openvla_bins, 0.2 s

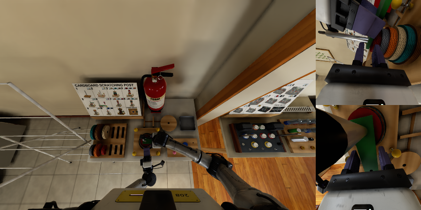R -33 258 758, -31 35 89, 0 -93 36, 50. L -78 311 735, -13 -93 35, 0 35 94, 24. Base. Head 0 69. Camera 913, 0 -36 -93

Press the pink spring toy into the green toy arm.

129 127 124 128 128 128 136 128 128 128 128 128 128 64 128 128 128 128 128
